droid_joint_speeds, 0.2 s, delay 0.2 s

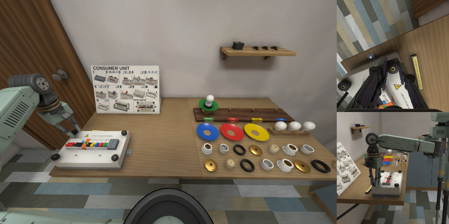R joints -94 99 81 81 82 100 125, 579 457 85, 0 0 -100, 91 -41 1, 24. Torso joints 578. Base. Head 0 42. Camera 240 0 514, 74 0 -67, 0 -100 0

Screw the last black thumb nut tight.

[0.02, -0.03, -0.03, 0.00, 0.03, 0.04, 1.07, 1.00, 0.000, 0.000, 0.000, 0.00, 0.00, 0.00]
